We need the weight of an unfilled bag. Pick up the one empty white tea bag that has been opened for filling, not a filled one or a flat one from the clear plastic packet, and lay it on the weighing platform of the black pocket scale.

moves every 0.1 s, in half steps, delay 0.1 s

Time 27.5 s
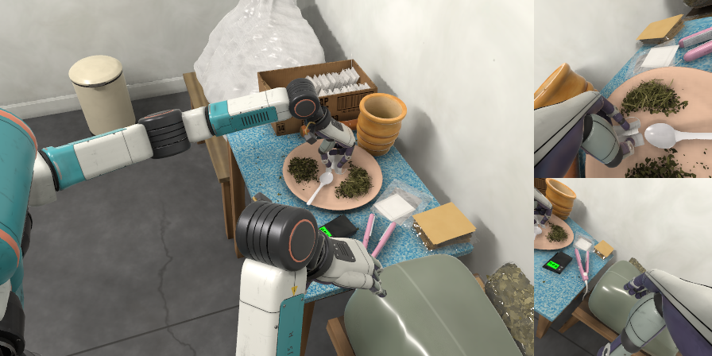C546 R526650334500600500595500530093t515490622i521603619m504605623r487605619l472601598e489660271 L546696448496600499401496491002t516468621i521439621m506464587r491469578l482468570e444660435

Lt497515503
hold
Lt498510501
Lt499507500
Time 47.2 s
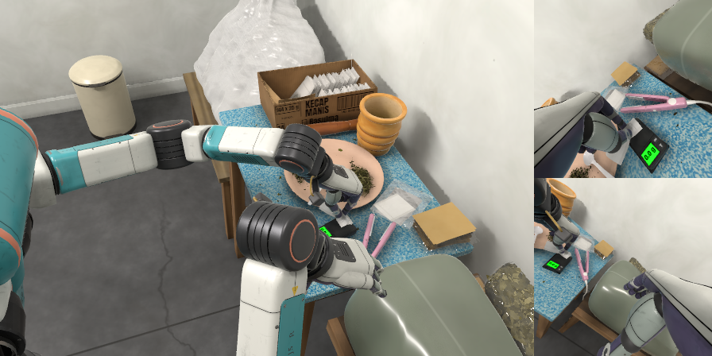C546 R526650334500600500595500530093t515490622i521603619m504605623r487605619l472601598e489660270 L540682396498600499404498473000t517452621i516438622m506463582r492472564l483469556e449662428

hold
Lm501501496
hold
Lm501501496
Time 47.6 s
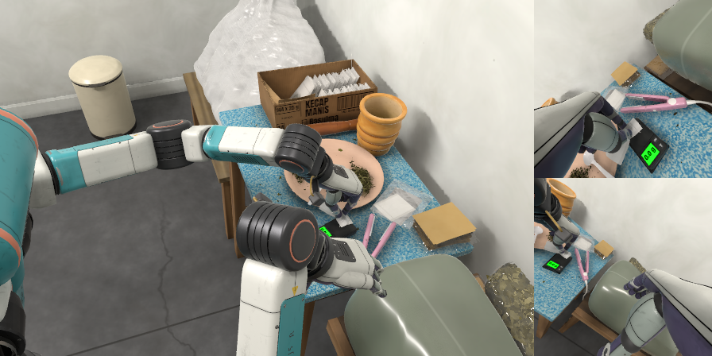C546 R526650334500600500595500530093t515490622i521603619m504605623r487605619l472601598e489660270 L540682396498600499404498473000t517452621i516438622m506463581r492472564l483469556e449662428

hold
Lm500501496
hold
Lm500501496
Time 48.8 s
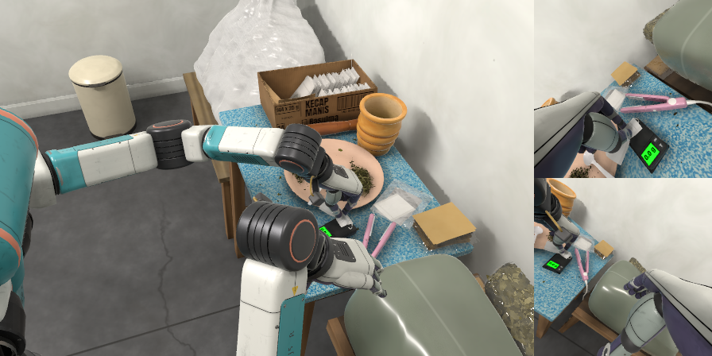C546 R526650334500600500595500530093t515490622i521603619m504605623r487605619l472601598e489660270 L540682396498600499404498473000t517452621i516438622m507463576r492472564l483469556e449662428

L500502500m500502497
L504508500
L506516498500502500500
L510522494500504500500
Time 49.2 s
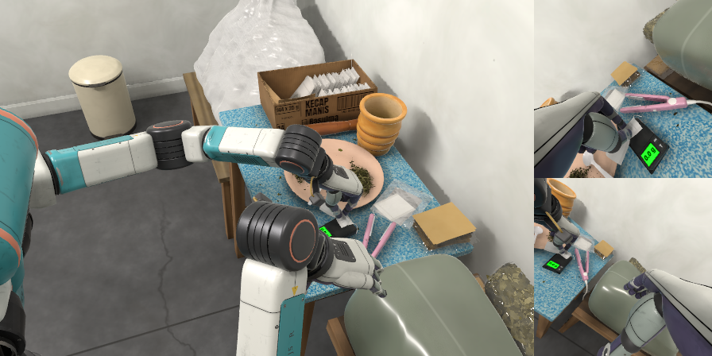C546 R526650334500600500595500530093t515490622i521603619m504605623r487605619l472601598e489660270 L540683396498600499404498473000t517452621i516438622m506464576r492472564l483469556e449662428

L512522492m501501497
L512518492500502500500
L508516494500502500500
L504512496
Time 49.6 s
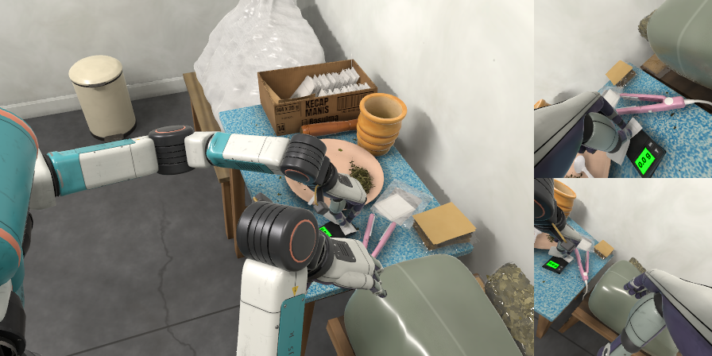C546 R526650334500600500595500530093t515490622i521603619m504605623r487605619l472601598e489660270 L543688395497600499403497475000t517452621i516438622m507465575r492472564l483469556e450664426

L502508498
hold
hold
hold
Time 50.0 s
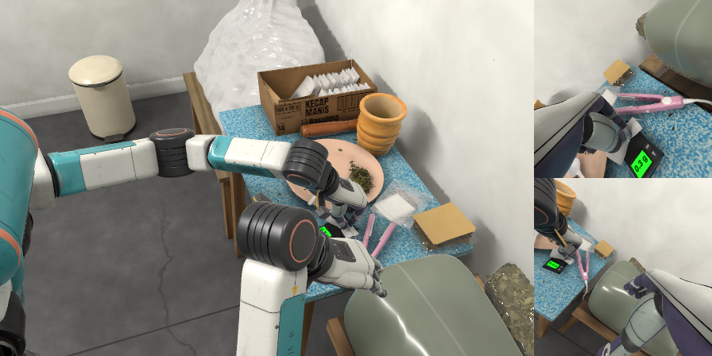C546 R526650334500600500595500530093t515490622i521603619m504605623r487605619l472601598e489660270 L543690394497600499403497476000t517452621i516438622m507465575r492472564l483469556e450665425

hold
hold
hold
hold
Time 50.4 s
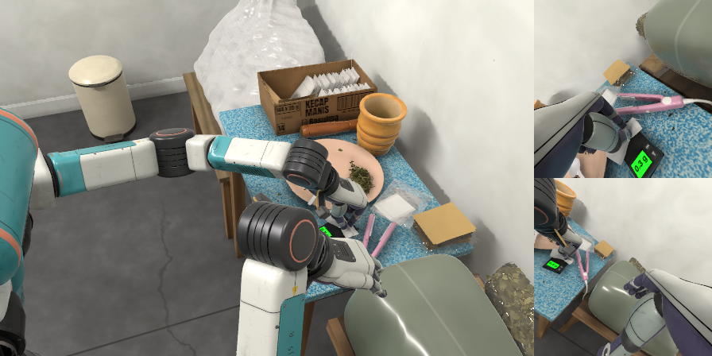C546 R526650334500600500595500530093t515490622i521603619m504605623r487605619l472601598e489660270 L543690394497600499403497475000t517452621i516438622m507465575r492472564l483469556e450665425

Lm500501498
Lt503472480i505529487m500501500r499499501l500500502
L500496500t500498495i502509497m500500502r499499505l500500505
L500494500t498523501i499491501m500500506r499498511l500500508
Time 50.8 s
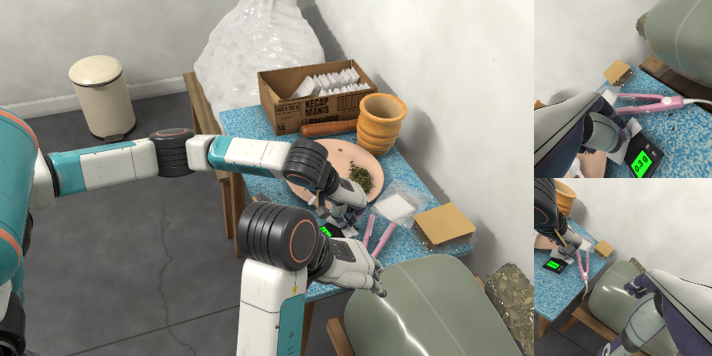C546 R526650334500600500595500530093t515490622i521603619m504605623r487605619l472601598e489660270 L543690394497600499403497475000t517452621i516438622m506465575r492472564l483469557e450665425

L498492500t497528501i498486501m500500510r500498508l499499512
L498488500t498529501i498482502m500499509r500498506e500488504
L500480500t499513500i499491500r500499503
L498472500t500503500i500498500m500499502r500499503
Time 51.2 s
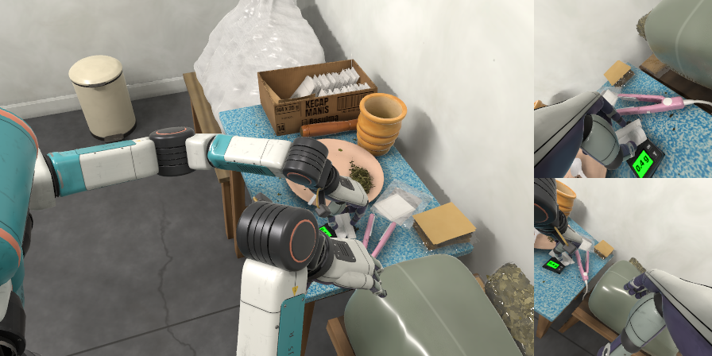C546 R526650334500600500595500530093t515490622i521603619m504605623r487605619l472601598e489660270 L543689394498600499403497475016t515477622i515427623m506465585r492469575l482469568e450664425

L494460500l501499502
L492444502t500498500
L482430504
L472424507
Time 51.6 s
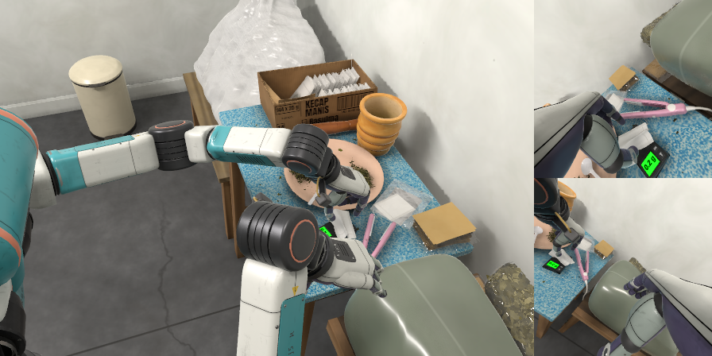C546 R526650334500600500595500530093t515490622i521603619m504605623r487605619l472601598e489660270 L543680395498600499403498475021t515481622i515425623m506464586r492468578l482468570e450659425

L464428511
L460438513
L464456513
L474472512
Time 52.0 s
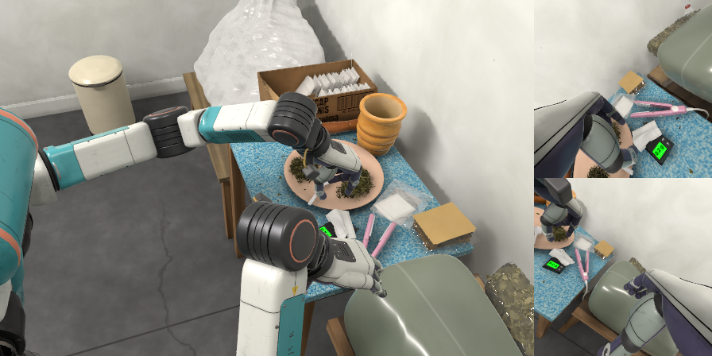C546 R526650334500600500595500530093t515490622i521603619m504605623r487605619l472601598e489660270 L535665397498600499403498475021t515480622i515425623m506464586r492468578l482468570e449653429

L486486506
Le496492506
hold
hold
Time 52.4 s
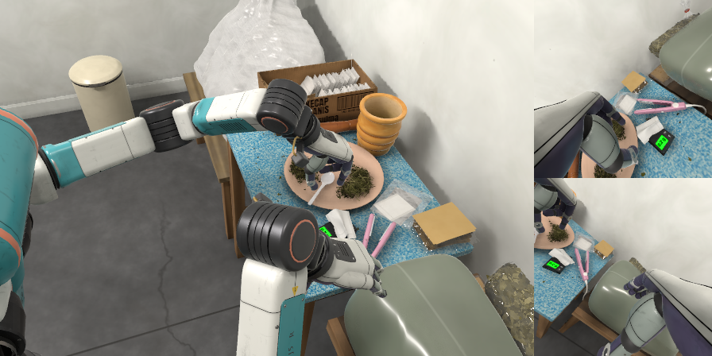C546 R526650334500600500595500530093t515490622i521603619m504605623r487605619l472601598e489660270 L532661398498600499403498476021t515480622i515425623m506464586r492468578l482468570e447652432

hold
hold
hold
hold
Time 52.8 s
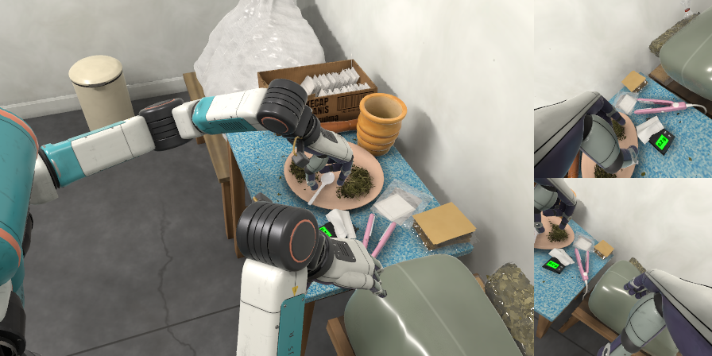C546 R526650334500600500595500530093t515490622i521603619m504605623r487605619l472601598e489660271 L532661398498600499403497475021t515480622i515425623m506464586r492468578l482468570e447651432

hold
hold
hold
hold
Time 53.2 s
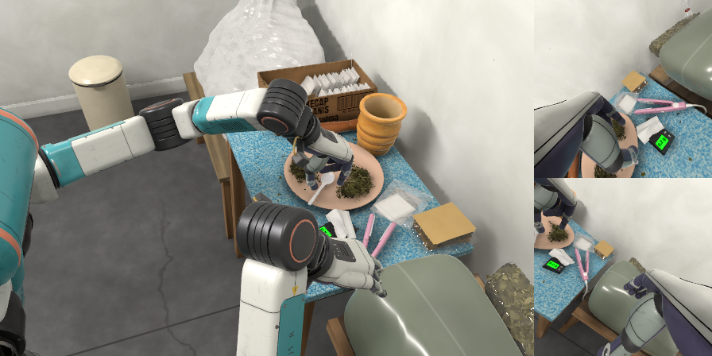C546 R526650334500600500595500530093t515490622i521603619m504605623r487605619l472601598e489660271 L532661398498600499403497475021t515480622i515425623m506464586r492468578l482468570e447651432

done
